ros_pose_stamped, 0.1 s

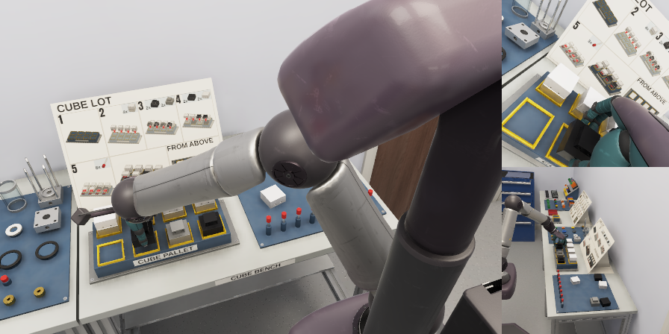R 455 404 893, -1 0 -100, 100 0 -1, 44, tips 15 17 124, 23 75 125, 6 75 125, -10 42 56, -22 42 51. Base. Camera -199 336 1602, 72 -22 -65, -31 -95 -2
pose: {position: {x: 0.4554, y: 0.4038, z: 0.8927}, orientation: {x: -0.706, y: -0.709, z: 0.004, w: 0.001}}
gripper: {position: 0.0439}
thumb: {thumb_x: 0.0148, thumb_y: 0.0165, thumb_z: 0.1242}
index: {index_x: 0.0231, index_y: 0.0755, index_z: 0.1253}
middle: {middle_x: 0.0058, middle_y: 0.0754, middle_z: 0.1250}
ring: {ring_x: -0.0099, ring_y: 0.0425, ring_z: 0.0560}
little: {little_x: -0.0217, little_y: 0.0417, little_z: 0.0506}
base: {forward: 0.0000, left: 0.0000, turn_left: 0.000}

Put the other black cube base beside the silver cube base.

pose: {position: {x: 0.4555, y: 0.4049, z: 0.8854}, orientation: {x: -0.706, y: -0.708, z: 0.001, w: -0.001}}
gripper: {position: 0.0290}
thumb: {thumb_x: 0.0179, thumb_y: 0.0483, thumb_z: 0.1153}
index: {index_x: 0.0216, index_y: 0.0580, index_z: 0.1216}
middle: {middle_x: 0.0055, middle_y: 0.0592, middle_z: 0.1202}
ring: {ring_x: -0.0104, ring_y: 0.0420, ring_z: 0.0566}
little: {little_x: -0.0213, little_y: 0.0417, little_z: 0.0505}
base: {forward: -0.0001, left: -0.0002, turn_left: 0.000}
